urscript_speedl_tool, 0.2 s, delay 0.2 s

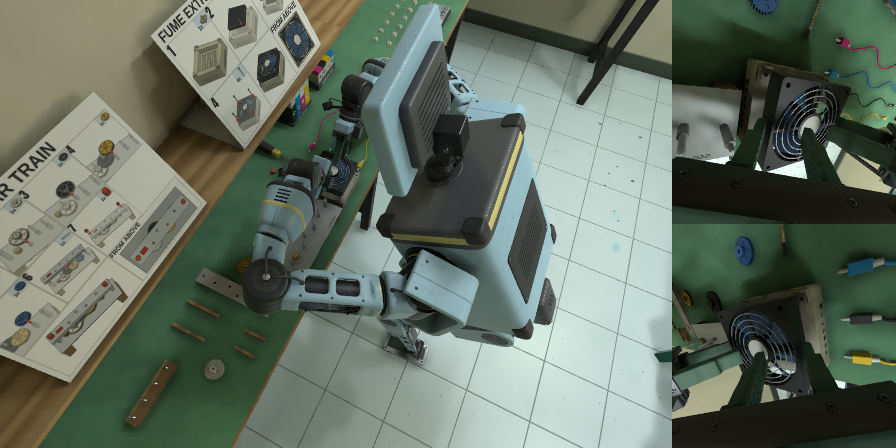R 10 994 778, -24 84 -49, 36 55 76, 42. L -31 993 690, 23 85 48, 36 -53 77, 42. Base. Camera 1892, 0 88 48, 100 0 0

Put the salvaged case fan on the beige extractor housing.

speedl(in_tool([0.003, 0.006, 0.011, 0.00, 0.00, 0.00]), a=5) # right
rq_move(162) # right
speedl(in_tool([-0.001, -0.010, 0.011, 0.00, 0.00, 0.00]), a=5) # left
rq_move(162) # left
set_base([0.000, 0.000, 0.00])
